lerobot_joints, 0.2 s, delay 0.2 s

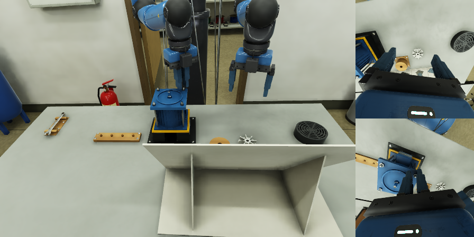R joints -27 5 101 0 -106 -2, 418 -40 172, 0 0 -100, -49 87 0, 15. L joints -7 5 101 0 -105 -13, 460 171 169, 0 0 -100, 34 94 0, 94. Torso joints 840. Camera 1042 -4 525, -78 -7 -63, -5 100 -6
{"right_j1.pos": -27.4, "right_j2.pos": 4.5, "right_j3.pos": 101.1, "right_j4.pos": 0.1, "right_j5.pos": -105.7, "right_j6.pos": -1.8, "right_grip.pos": 16, "left_j1.pos": -6.7, "left_j2.pos": 4.6, "left_j3.pos": 100.5, "left_j4.pos": 0.1, "left_j5.pos": -105.1, "left_j6.pos": -13.0, "left_grip.pos": 100, "t1.pos": 840.1}

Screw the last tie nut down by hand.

{"right_j1.pos": -27.2, "right_j2.pos": 4.4, "right_j3.pos": 100.4, "right_j4.pos": 0.2, "right_j5.pos": -105.0, "right_j6.pos": -10.5, "right_grip.pos": 16, "left_j1.pos": -6.7, "left_j2.pos": 4.6, "left_j3.pos": 100.5, "left_j4.pos": 0.1, "left_j5.pos": -105.1, "left_j6.pos": -13.0, "left_grip.pos": 100, "t1.pos": 840.1}
